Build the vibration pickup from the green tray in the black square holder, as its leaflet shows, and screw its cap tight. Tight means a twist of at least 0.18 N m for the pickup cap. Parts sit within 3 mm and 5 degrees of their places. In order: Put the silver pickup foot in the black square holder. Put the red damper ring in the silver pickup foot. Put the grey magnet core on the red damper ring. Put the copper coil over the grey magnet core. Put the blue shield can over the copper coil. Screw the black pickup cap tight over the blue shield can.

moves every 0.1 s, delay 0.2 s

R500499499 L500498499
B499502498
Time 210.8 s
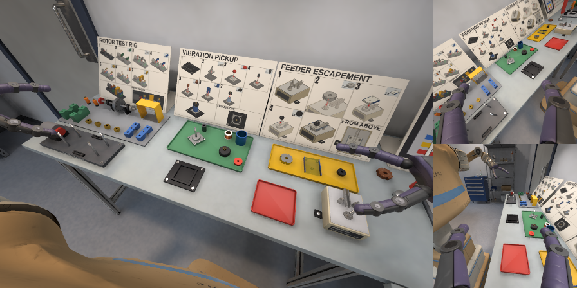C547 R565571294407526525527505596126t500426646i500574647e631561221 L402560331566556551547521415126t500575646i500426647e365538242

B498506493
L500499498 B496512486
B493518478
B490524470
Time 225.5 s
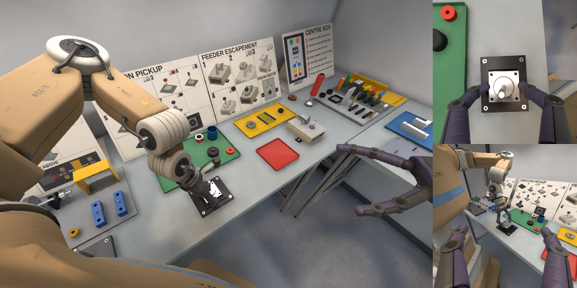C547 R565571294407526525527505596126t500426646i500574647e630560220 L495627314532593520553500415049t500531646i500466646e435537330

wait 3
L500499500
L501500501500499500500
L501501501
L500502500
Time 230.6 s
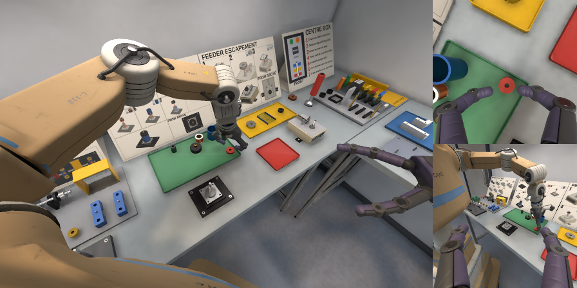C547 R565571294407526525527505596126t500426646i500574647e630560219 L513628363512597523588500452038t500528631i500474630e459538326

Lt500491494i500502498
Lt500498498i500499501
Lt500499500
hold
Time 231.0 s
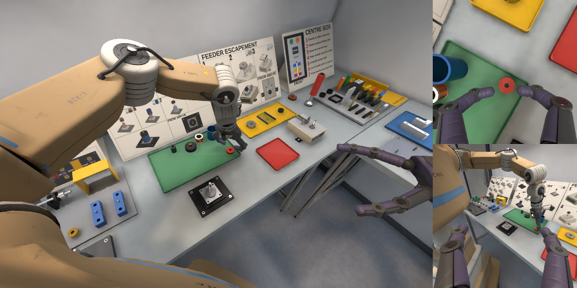C547 R565571294407526525527505596126t500426646i500574647e630560219 L513628363512597523588500452032t500525629i500477629e459538326

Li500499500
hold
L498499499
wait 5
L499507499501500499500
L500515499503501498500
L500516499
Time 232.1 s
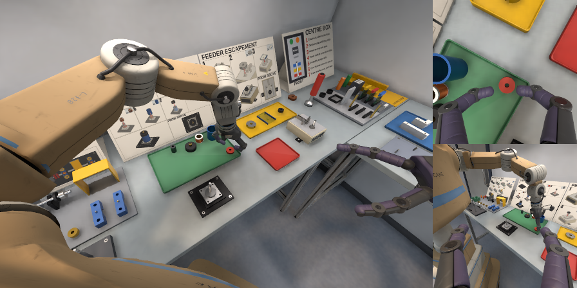C547 R565571294407526525527505596126t500426646i500574647e630560219 L513628363512597523588500452035t500526630i500475630e459538326

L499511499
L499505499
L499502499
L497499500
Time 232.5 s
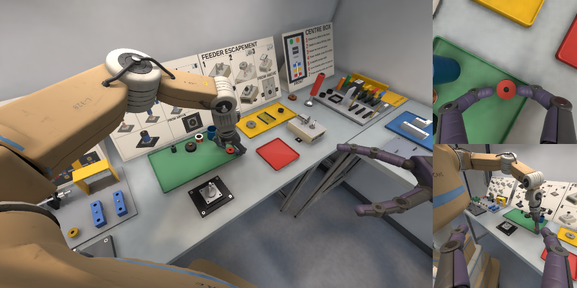C547 R565571294407526525527505596126t500426646i500574647e630560219 L514635363514596525588500452035t500526630i500475630e459542326

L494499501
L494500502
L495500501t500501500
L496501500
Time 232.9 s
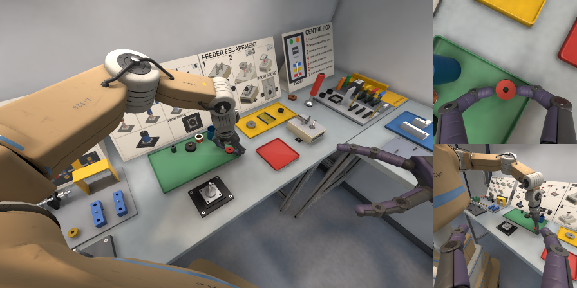C547 R565571294407526525527505596126t500426646i500574647e630560219 L513635364514596525588500452035t500526630i500475630e458542327

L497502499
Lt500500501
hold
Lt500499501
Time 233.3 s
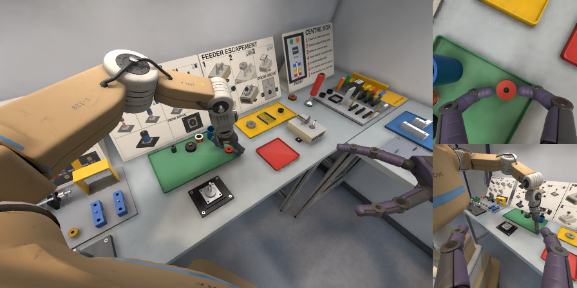C547 R565571294407526525527505596126t500426646i500574647e630560220 L512635364514596525588499452036t500527630i500475630e457542327

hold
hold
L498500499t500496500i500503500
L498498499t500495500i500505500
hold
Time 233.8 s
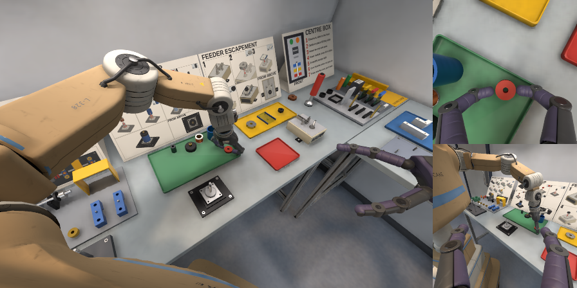C547 R565571294407526525527505596126t500426646i500574647e630560220 L512635364515596525588499452035t500526630i500475630e457542327

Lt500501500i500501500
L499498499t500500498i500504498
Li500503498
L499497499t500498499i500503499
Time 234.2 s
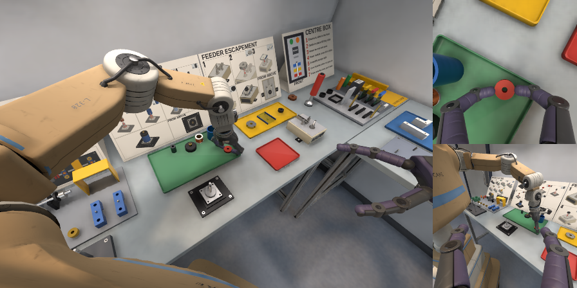C547 R565571294407526525527505596126t500426646i500574647e630560219 L512635364514596525588500452031t500524631i500477631e457542327

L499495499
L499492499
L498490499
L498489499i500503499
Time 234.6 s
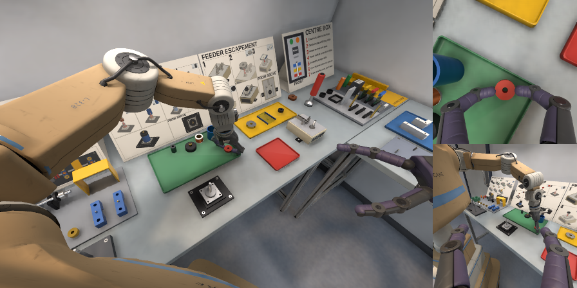C547 R565571294407526525527505596126t500426646i500574647e630560219 L512634364514596525588500452030t500524630i500478630e458542327

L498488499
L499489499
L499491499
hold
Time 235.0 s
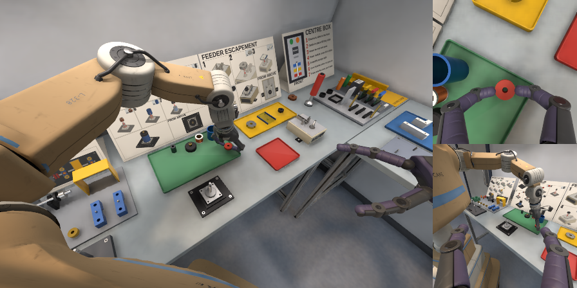C547 R565571294407526525527505596126t500426646i500574647e630560219 L512630364514596525588500452030t500524630i500478630e457539327

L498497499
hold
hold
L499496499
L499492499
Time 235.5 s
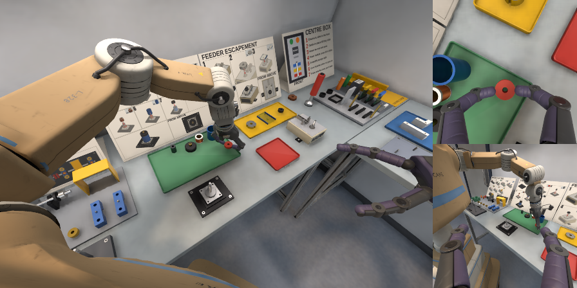C547 R565571294407526525527505596126t500426646i500574647e630560219 L512628364514596525588500452030t500524630i500478630e456538327

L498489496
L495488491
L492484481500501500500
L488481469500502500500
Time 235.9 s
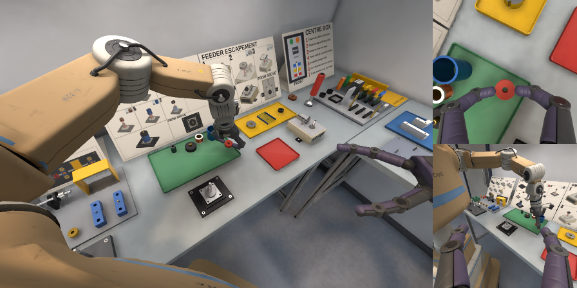C547 R565571294407526525527505596126t500426646i500574647e630560219 L512626363514596525588500452030t500524630i500478630e456536327

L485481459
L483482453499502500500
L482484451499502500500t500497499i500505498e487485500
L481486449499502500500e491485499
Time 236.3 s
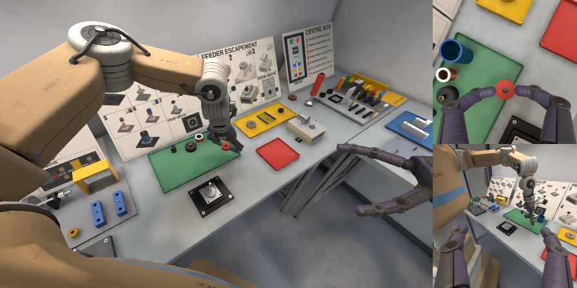C547 R565571294407526525527505596126t500426646i500574647e630560219 L508619352515595526587500450030t500524630i500478630e448531329

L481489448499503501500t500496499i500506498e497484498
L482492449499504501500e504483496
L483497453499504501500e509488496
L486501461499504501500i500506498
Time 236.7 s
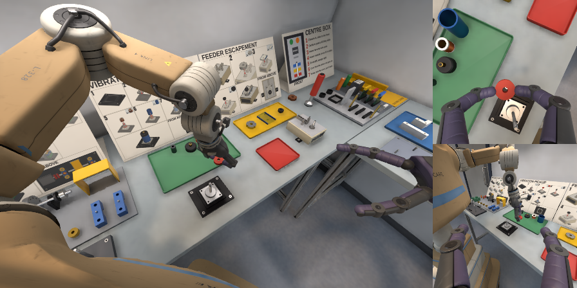C547 R565571294407526525527505596126t500426646i500574647e630560220 L501614332516595525585499447029t500523630i500478630e444525329

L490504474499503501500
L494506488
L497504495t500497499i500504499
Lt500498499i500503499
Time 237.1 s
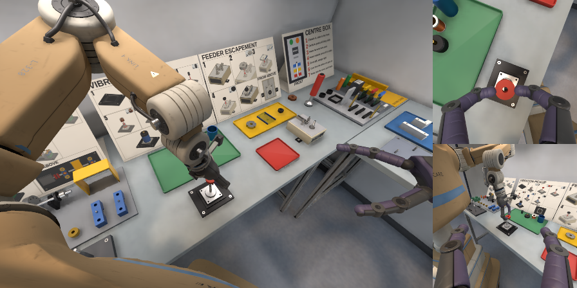C547 R565571294407526525527505596126t500426646i500574647e630560220 L496614317517595524582500443028t500523630i500479630e447522328

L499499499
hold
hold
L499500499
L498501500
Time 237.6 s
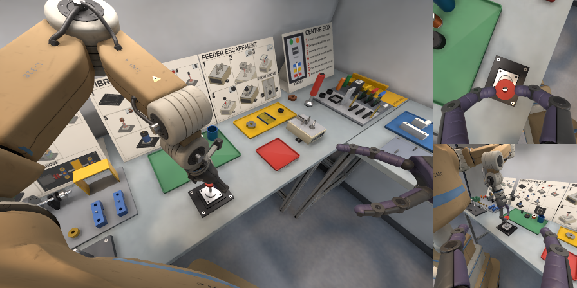C547 R565571294407526525527505596126t500426646i500574647e630560220 L495615316517596524582500442029t500524630i500478630e448523328

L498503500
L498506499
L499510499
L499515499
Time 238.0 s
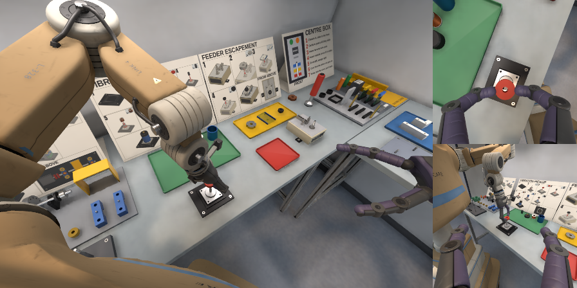C547 R565571294407526525527505596126t500426646i500574647e630560220 L495617316517596524582500442029t500524630i500478630e448523328

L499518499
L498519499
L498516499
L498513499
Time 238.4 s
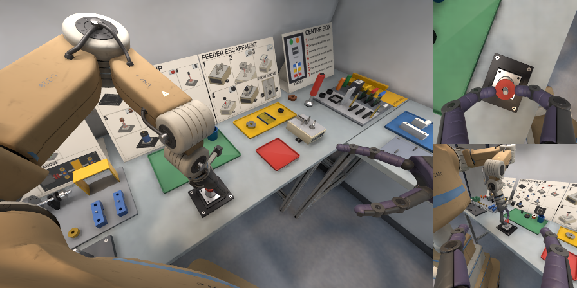C547 R565571294407526525527505596126t500426646i500574647e630560220 L495623316516596524582500442029t500524630i500478630e449529329

L499509499
L499506499i500502499
Lt500499500i500501500
L499501499t500501500i500499500
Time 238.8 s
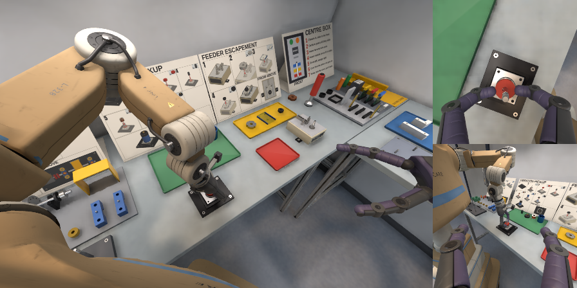C547 R565571294407526525527505596126t500426646i500574647e630560220 L495629316516596524582500442029t500524630i500478630e449534329

Lt500504500i500497500
Lt500506500i500495500
Li500494500
hold
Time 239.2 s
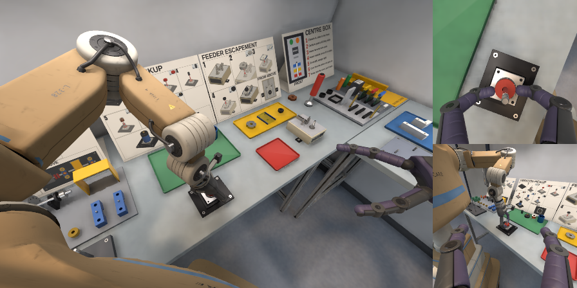C547 R565571294407526525527505596126t500426646i500574647e630560220 L495630316517596524582500442034t500526630i500476630e449535329

hold
L498489499
L498479500t500495500i500504500
L497468502t500494499i500505499
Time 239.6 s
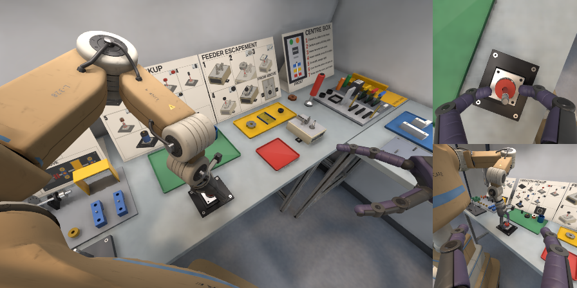C547 R565571294407526525527505596126t500426646i500574647e630560220 L495630316517596524582500442042t500530630i500471631e449535329

L494464506500498500500t500496500i500504500
L488467512500495500500t500497499i500504498e479471498
L482473520501493500500t500502500i500500501
L475483528501490500500t500499499i500505499
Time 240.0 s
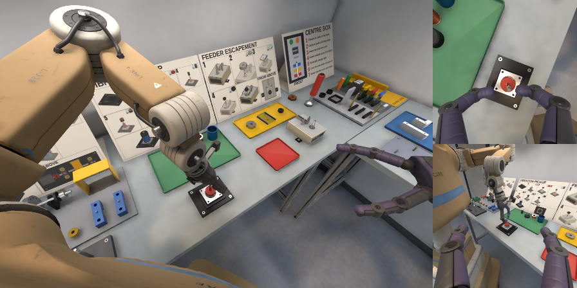C547 R565571294407526525527505596126t500426646i500574647e630560220 L494617318517596524583500444033t500525630i500475630e446526329

L469491535501489499500t500501501i500499501
L466498539501488499500
L464504540502489499500
L464509540503490500500
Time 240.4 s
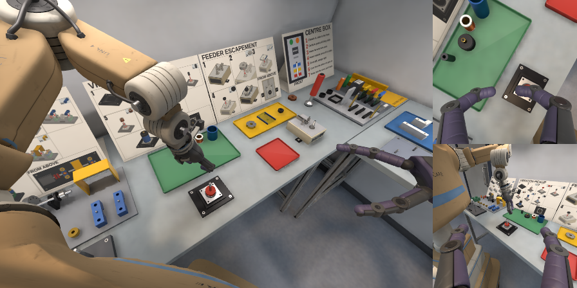C547 R565571294407526525527505596126t500426646i500574647e630560220 L483611330514595527590499456031t500525630i500477630e432520328

L465513540503490500500
L467515538502491500500
L467518538502491500500e477513494
L469519536502492499500e483512495
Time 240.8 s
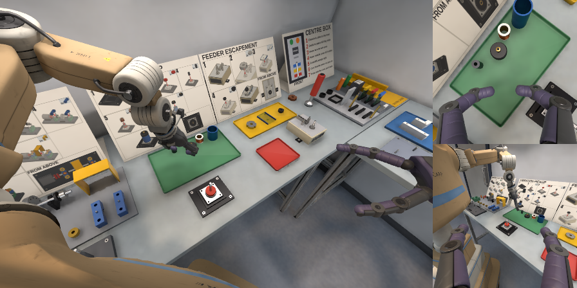C547 R565571294407526525527505596126t500426646i500574647e631560220 L469615347510594531595500470033t500525630i500476631e415526326

L472519531502492499500
L481514521501494500500
L490508511
L497503503
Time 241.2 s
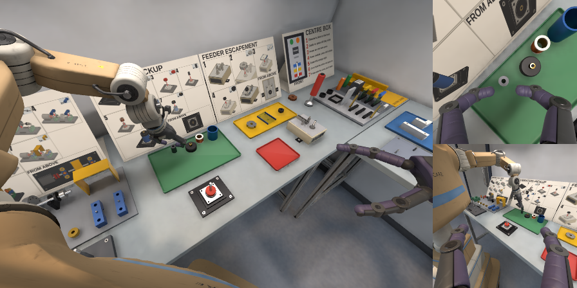C547 R565571294407526525527505596126t500426646i500574647e631560219 L457623362507594534598500481033t500525630i500476631e407531324

hold
L500499499
hold
hold
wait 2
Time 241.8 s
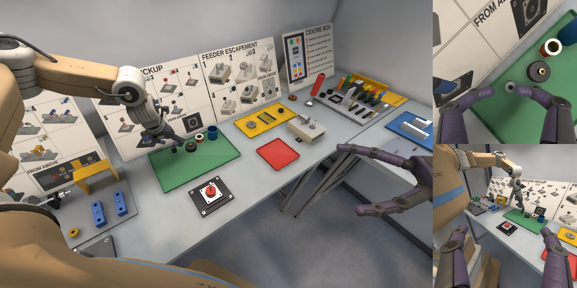C547 R565571294407526525527505596126t500426646i500574647e631560219 L455625364506594534598500482033t500525630i500476631e406533324

hold
L501498498
hold
L501498499
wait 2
L503506499
